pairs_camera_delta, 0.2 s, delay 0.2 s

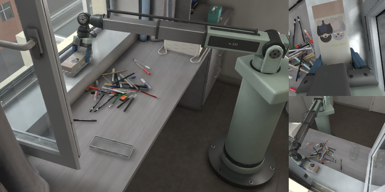R -356 -211 1674, -17 93 32, -90 -27 33, 77. Camera 1059, 0 -76 -65

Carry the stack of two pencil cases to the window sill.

position x=+0 y=+5 z=+4 rotation rx=-0.1 ry=+0.0 rz=+0.0 grip=-11
